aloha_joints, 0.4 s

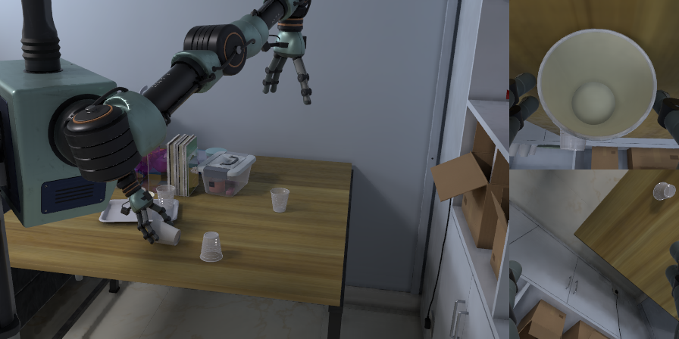R joints 107 -23 9 7 -114 -65, 623 9 564, 0 0 -100, 0 100 0, 126, tips 0 -75 146, 12 74 147, -12 74 147. L joints 10 40 53 -98 68 -1, 493 469 44, 37 -49 -79, 80 60 0, 100, tips 0 59 146, 12 -58 147, -12 -58 147. Torso joints 785. Camera -225 -1078 851, 54 77 -33, 82 -56 2
[0.181, 0.702, 0.926, -1.704, 1.186, -0.022, 0.79, 0.000, 0.059, 0.146, 0.012, -0.058, 0.147, -0.012, -0.058, 0.147, 1.861, -0.393, 0.158, 0.120, -1.995, -1.143, 1.00, 0.000, -0.075, 0.146, 0.012, 0.074, 0.147, -0.012, 0.074, 0.147, 0.785]

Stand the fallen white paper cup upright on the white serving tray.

[0.201, 0.681, 0.896, -1.725, 1.179, -0.036, 0.79, 0.000, 0.059, 0.145, 0.012, -0.058, 0.146, -0.012, -0.058, 0.146, 1.852, -0.394, 0.175, 0.117, -2.004, -1.142, 1.00, 0.000, -0.075, 0.146, 0.012, 0.074, 0.147, -0.012, 0.074, 0.147, 0.785]
